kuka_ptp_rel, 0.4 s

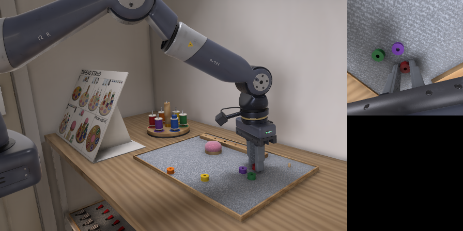R joints 34 77 42 0 57 -5, 594 -359 23, 6 -3 -100, 50 87 0, 20. Torso joints 589. Base. Camera -19 -650 333, 70 67 -25, 68 -73 -5

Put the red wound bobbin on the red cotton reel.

PTP_REL {A1 -1.11, A2 -2.81, A3 2.68, A4 -0.08, A5 0.21, A6 0.65}
GRIP(17.4)
